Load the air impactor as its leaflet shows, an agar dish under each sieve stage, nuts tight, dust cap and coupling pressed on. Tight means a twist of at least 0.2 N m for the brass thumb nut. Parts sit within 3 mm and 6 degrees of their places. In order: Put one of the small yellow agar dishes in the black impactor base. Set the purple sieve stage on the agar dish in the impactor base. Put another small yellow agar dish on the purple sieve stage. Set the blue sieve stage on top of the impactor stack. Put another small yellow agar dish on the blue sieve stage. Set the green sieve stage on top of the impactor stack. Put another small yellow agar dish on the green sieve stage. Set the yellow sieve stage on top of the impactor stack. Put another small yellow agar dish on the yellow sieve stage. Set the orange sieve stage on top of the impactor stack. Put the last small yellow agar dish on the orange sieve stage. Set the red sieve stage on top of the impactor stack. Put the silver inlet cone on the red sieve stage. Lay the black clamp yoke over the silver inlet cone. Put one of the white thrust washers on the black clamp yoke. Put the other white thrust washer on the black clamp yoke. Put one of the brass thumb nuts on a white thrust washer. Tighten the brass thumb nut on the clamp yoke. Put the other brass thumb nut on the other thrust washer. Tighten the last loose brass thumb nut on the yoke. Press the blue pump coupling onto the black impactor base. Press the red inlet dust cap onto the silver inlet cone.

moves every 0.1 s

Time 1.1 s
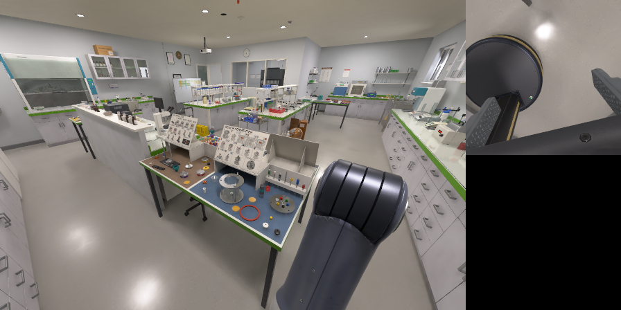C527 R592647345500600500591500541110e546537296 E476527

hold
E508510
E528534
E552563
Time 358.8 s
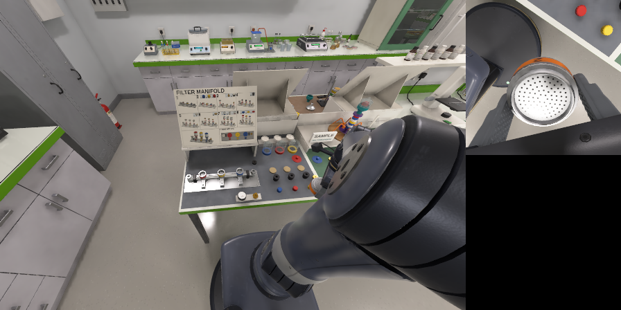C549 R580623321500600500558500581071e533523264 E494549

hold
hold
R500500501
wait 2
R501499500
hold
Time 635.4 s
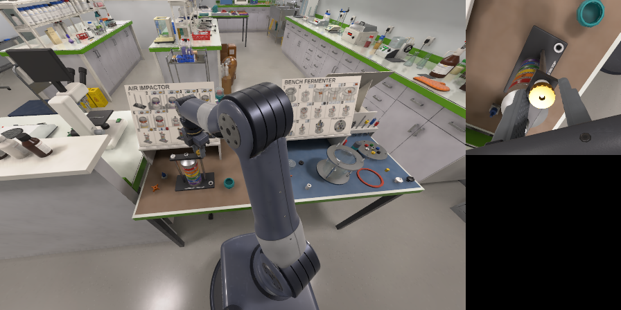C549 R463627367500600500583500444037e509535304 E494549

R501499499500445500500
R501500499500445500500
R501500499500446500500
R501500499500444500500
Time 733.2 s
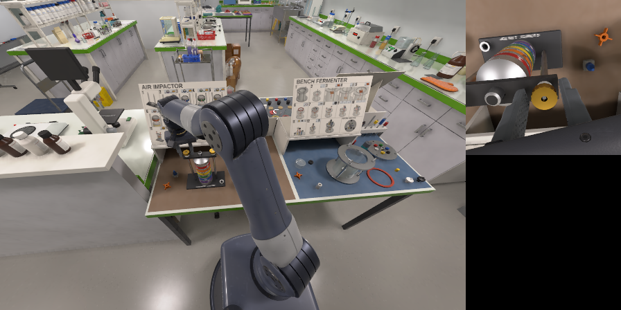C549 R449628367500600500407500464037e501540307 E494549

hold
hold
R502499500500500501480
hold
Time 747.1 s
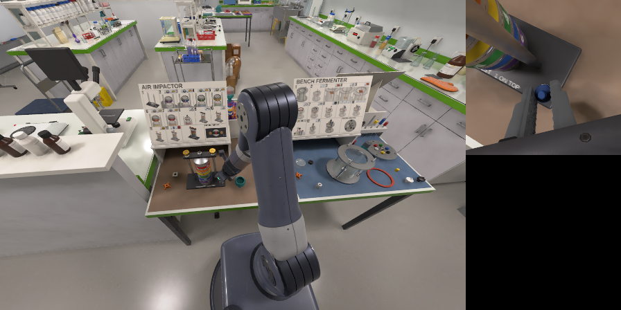C549 R485671364468591528567500574018e516540316 E494549

R498506496
R499507497
R500507499
R501508500
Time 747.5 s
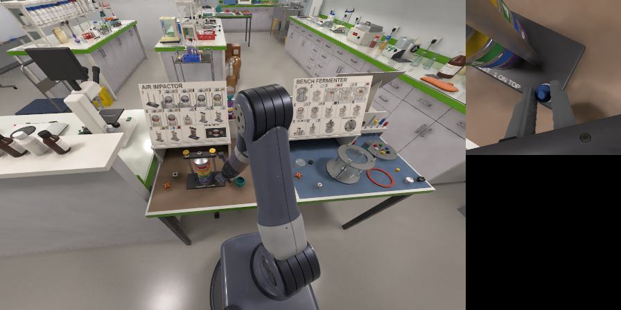C549 R485674363468590529567500574018e514542318 E494549

R500510499
R500509500
R500508500
R500509500
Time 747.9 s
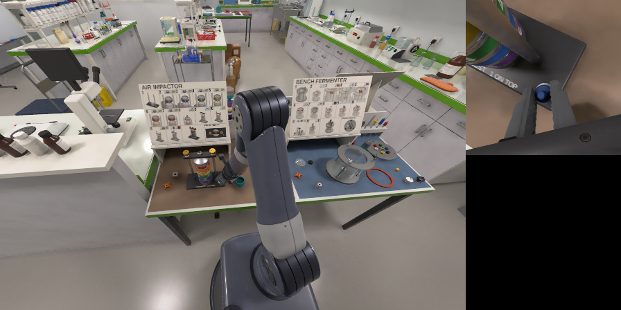C549 R485676364468590529567500574018e514544321 E494549

hold
hold
hold
R500505499
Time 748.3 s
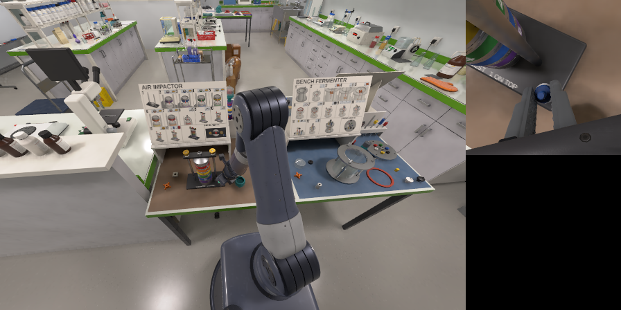C549 R485676364468590529567500574018e514544321 E494549

R500504499
R500502499
R500500499
hold
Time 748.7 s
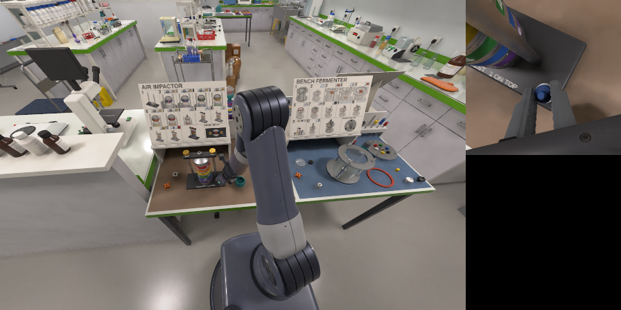C549 R485676363468590529567500574018e514544320 E494549

hold
R500499498
R500498498
hold
hold
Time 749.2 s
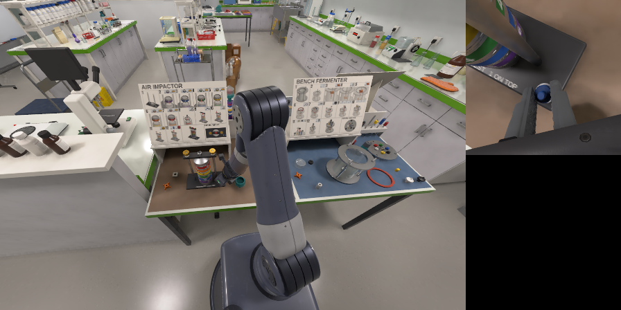C549 R485676363469591529567500574018e514543320 E494549

R500499499
R500500499500500500518
hold
hold
R500500499
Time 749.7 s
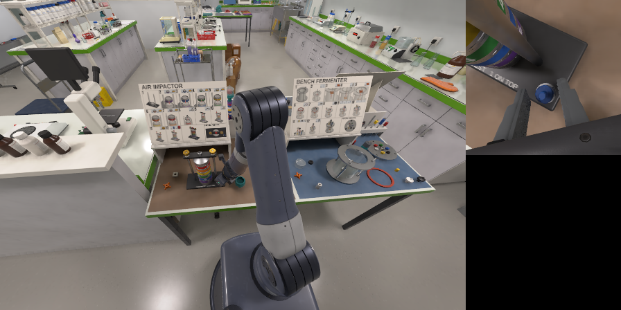C549 R485677363469591529567500574036e514544320 E494549

hold
hold
hold
R502488500500501500500
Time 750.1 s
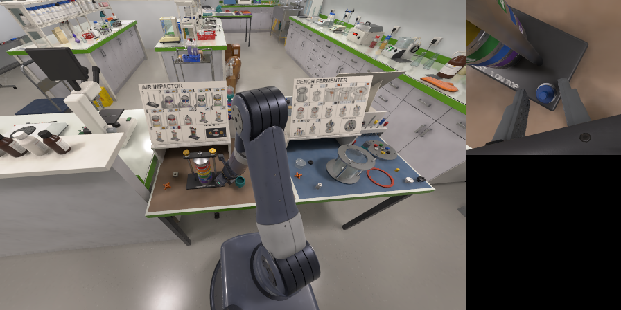C549 R485676363469591528567500574036e513544320 E494549

R504475502500503500500
R510468508499506500500
R515466515499508500500
R524472522499510499500
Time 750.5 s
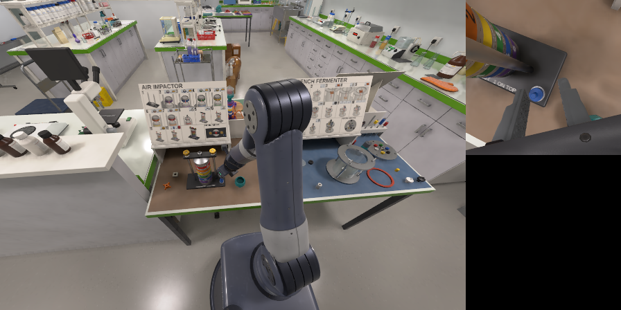C549 R489663368471591531574500568036e519536312 E494549

R532482528499511499500
R537491533499511499500
R539497536500510500500
R537500539500509500500
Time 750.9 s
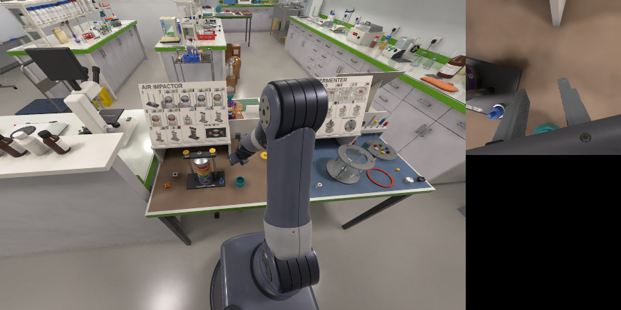C549 R505659382477591533583501555036e526536313 E494549

R533500541500508499500
R530500544500507499500
R528499545500507499500
R526499545500507499500
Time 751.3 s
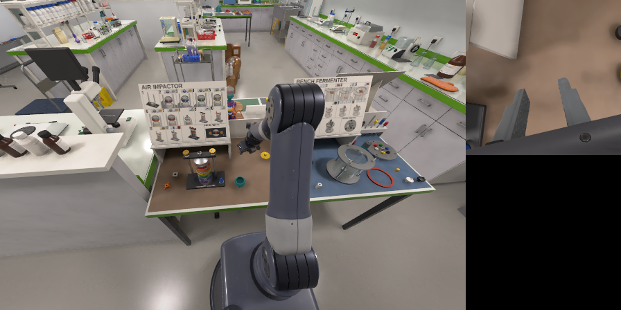C549 R516659399481592535588500547036e531542323 E494549

R525498545500507500506
R524499544500506500500
R523500545500506500500
R521501546500506500497
